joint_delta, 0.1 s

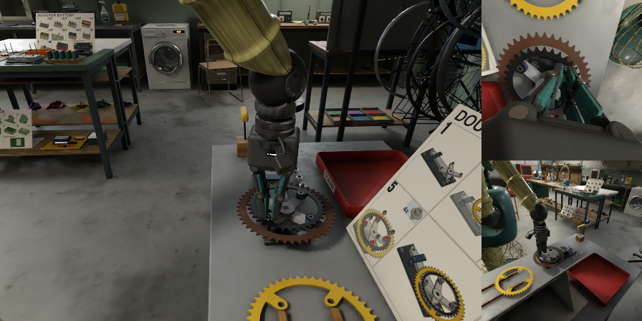R joints 170 14 -30 124 -11 -40 -46, 495 -515 965, 0 -1 -100, -36 93 -1, 9. Torso joints 506. Base. Camera 75 -714 1312, 74 47 -48, 53 -85 0

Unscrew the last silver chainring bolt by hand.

R503496498506511501251498 B500500500
